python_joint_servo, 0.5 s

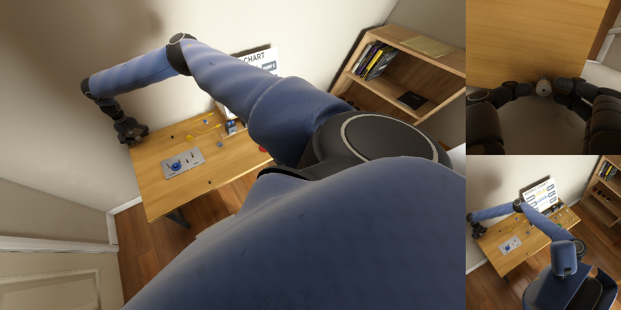R joints 84 10 -107 62 -69 -2 60, 932 0 30, 9 -2 -100, 10 100 -1, 34, tips 0 -29 158, 15 28 160, -15 28 160. Torso joints 791. Base. Camera 112 -48 792, 40 -35 -85, -65 -76 0
arm.servo_j([1.465, 0.166, -1.868, 1.085, -1.210, -0.036, 1.039])
arm.gripper.move(0.034)
arm.move_thumb(0.000, -0.029, 0.158)
arm.move_index(0.015, 0.028, 0.160)
arm.move_middle(-0.015, 0.028, 0.160)
torso.move(0.791)
base.move(0.000, 0.000, 0.000)

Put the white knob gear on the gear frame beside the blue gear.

arm.servo_j([1.461, 0.166, -1.869, 1.081, -1.205, -0.040, 1.035])
arm.gripper.move(0.025)
arm.move_thumb(0.000, -0.022, 0.158)
arm.move_index(0.015, 0.023, 0.160)
arm.move_middle(-0.015, 0.023, 0.160)
